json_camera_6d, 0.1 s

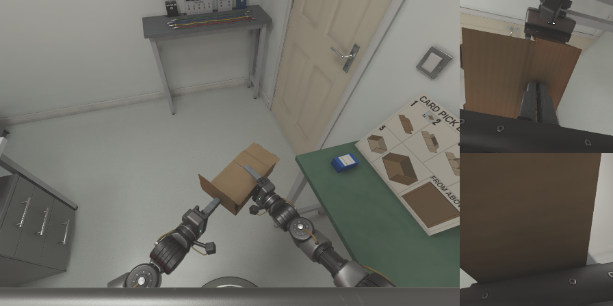R 62 83 811, -61 -64 47, 10 -65 -76, 73. L -45 163 697, 57 -52 64, -17 69 71, 4. Base. Head 0 53. Camera 1619, 0 -60 -80
{"right": {"position": [0.062, 0.083, 0.811], "rotation": [-0.790, 0.411, -0.455, 0.098, -0.647, -0.756], "gripper": 0.073}, "left": {"position": [-0.045, 0.163, 0.697], "rotation": [0.805, 0.512, -0.300, -0.174, 0.687, 0.706], "gripper": 0.004}, "base": [0.000, 0.000, 0.000], "head": [-0.001, 0.931]}

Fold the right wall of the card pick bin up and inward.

{"right": {"position": [0.063, 0.084, 0.811], "rotation": [-0.789, 0.423, -0.446, 0.107, -0.620, -0.777], "gripper": 0.060}, "left": {"position": [-0.034, 0.151, 0.695], "rotation": [0.802, 0.530, -0.276, -0.216, 0.688, 0.693], "gripper": 0.035}, "base": [0.000, 0.000, 0.000], "head": [-0.001, 0.931]}
